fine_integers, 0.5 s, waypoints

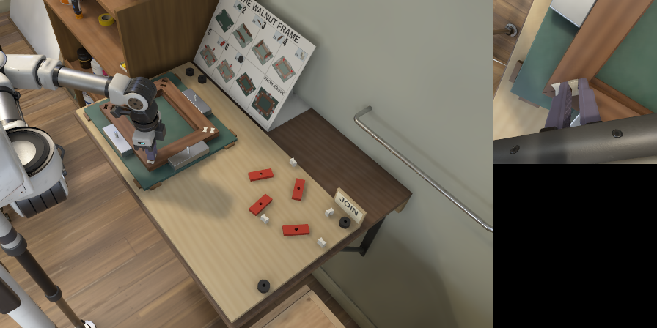R 540 121 62, 0 0 -100, 67 74 0, 11. Base. Camera 260 -658 1028, 39 49 -78, 82 -58 5
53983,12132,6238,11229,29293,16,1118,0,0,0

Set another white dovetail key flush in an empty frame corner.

53948,12039,6445,11231,29299,19,2817,-2,-1,1
